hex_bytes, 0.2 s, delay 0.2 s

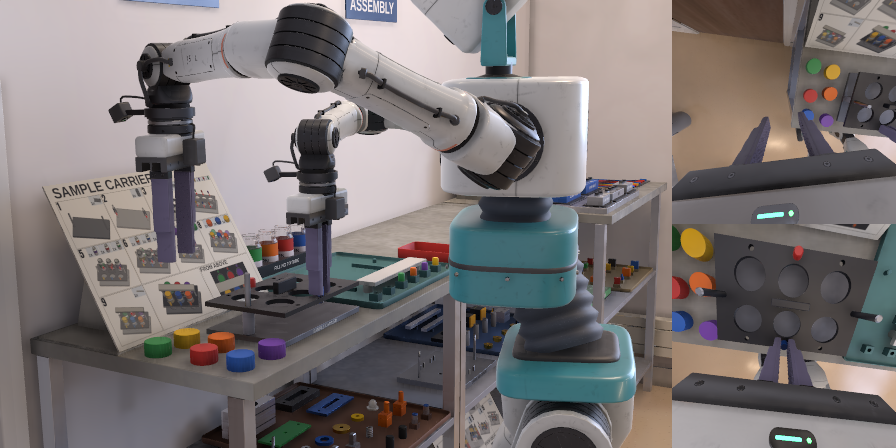R -35 370 1494, 0 100 0, 51 0 86, 12. L -232 249 1240, 0 100 0, 27 0 96, 53. Base. Camera 446, 0 17 99, 100 2 0

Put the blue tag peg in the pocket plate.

800800800800800800C5080080080080080080096E800800800
